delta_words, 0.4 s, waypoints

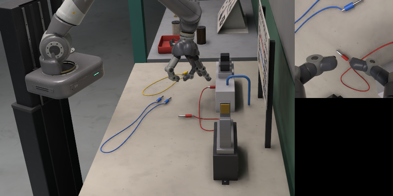R 76 825 1790, -19 97 -14, 83 23 51, 21, tips 0 -24 158, 30 125 157, 0 21 160, -30 122 159. Base. Camera 962, -4 45 89, 100 8 0

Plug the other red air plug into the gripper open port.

R right 19 down 20 near 39 tipaway 17 ccw 27 tipleft 11 close 1t500500501i500500500m500500500r500503497 B500500500
